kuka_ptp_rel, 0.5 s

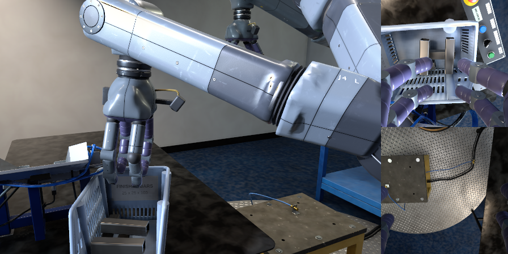R joints 72 12 -64 101 76 -114 -8, 563 90 1142, 0 0 -100, 0 100 0, 151, tips 22 -87 176, 22 87 176, -22 87 176, -22 -87 176. L joints -53 16 77 128 -122 105 114, 171 595 993, 5 9 -100, -88 47 0, 33, tips 22 26 175, 22 -26 176, -22 -26 176, -22 26 176. Torso joints 721. Camera -373 718 1210, 88 -41 -23, -42 -91 0

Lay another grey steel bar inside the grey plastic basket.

R: PTP_REL {A1 0.11, A2 -0.08, A3 0.09, A4 0.10, A5 0.11, A6 -0.16, A7 0.18}
L: PTP_REL {A1 -0.23, A2 7.42, A3 -0.08, A4 6.27, A5 5.57, A6 5.31, A7 13.16}
L: GRIP(32.9)
SET_torso({t1 -1.4})
